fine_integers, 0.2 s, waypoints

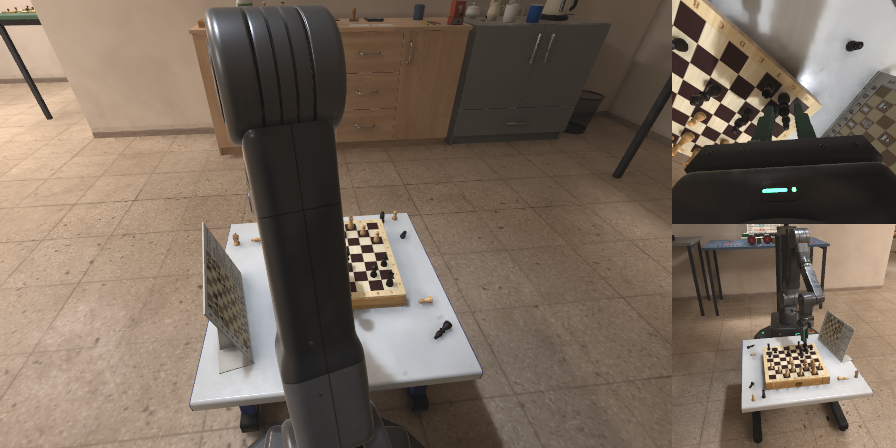R 460 74 509, 0 0 -100, -78 63 0, 28. Base. Camera -83 1 1075, 79 1 -61, 1 -100 0
46038,7381,50941,13482,-28360,2,2820,0,0,0

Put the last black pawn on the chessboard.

44981,7593,54890,13481,-28358,2,2820,-11,-11,0
